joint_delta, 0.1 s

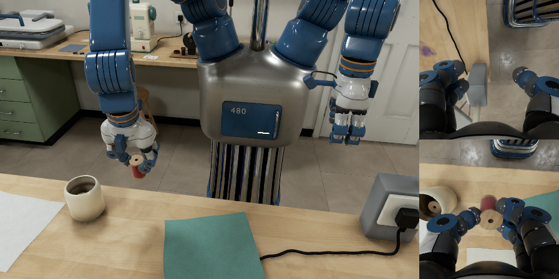R joints 16 53 13 79 -35 63 -75, 526 -243 164, -19 0 -98, 0 100 0, 17, tips 0 -20 115, 16 17 117, -16 20 117. L joints -1 30 2 111 -30 45 25, 449 181 246, -1 0 -100, -100 0 1, 59, tips 0 42 116, 15 -40 117, -15 -40 117. Torso joints 331. Camera 1030 -7 569, -82 -12 -55, -15 99 1

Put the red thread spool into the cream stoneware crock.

R522522498430506548448485t500502498i497497499m503497499 L500500500500500500500501t500500500i500500501m500500501
